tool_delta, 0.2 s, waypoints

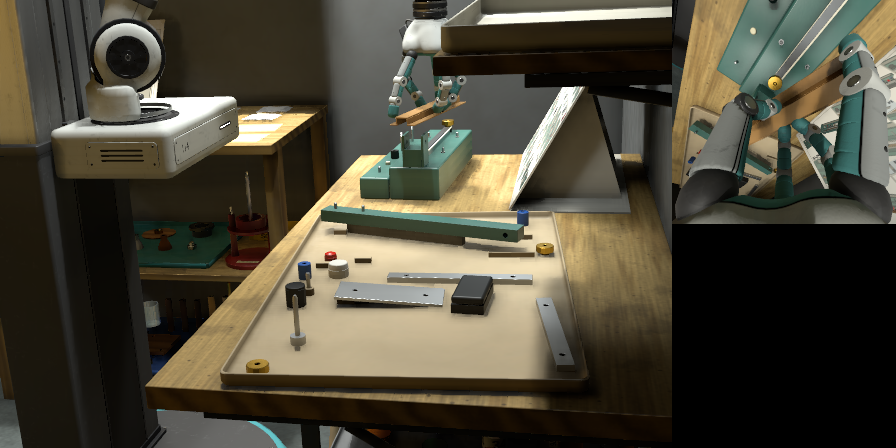R 154 277 1644, -1 100 -1, 84 0 -54, 20, tips 0 -18 146, 90 -29 145, 10 15 145, -10 15 146, -89 -29 145. Base. Camera 438, -2 29 96, 100 6 0

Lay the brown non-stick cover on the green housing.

R563473492501501486485t500524485i500500500m495483490r506480488l499500500 B500500500
